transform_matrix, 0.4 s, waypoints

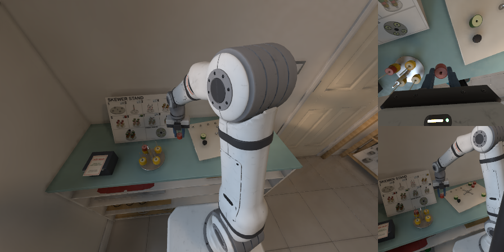R 472 153 166, 0 -1 -100, -15 -99 1, 30. Base. Camera 6 143 671, 72 -6 -69, -9 -100 0
matrix: 0.989 -0.151 -0.001 0.472 -0.151 -0.989 -0.008 0.153 0.000 0.008 -1.000 0.166; gripper: 0.030
base: 0.000 0.000 0.000

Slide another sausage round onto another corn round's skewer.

matrix: 0.994 -0.108 -0.001 0.473 -0.108 -0.994 0.001 0.281 -0.001 -0.001 -1.000 0.175; gripper: 0.000
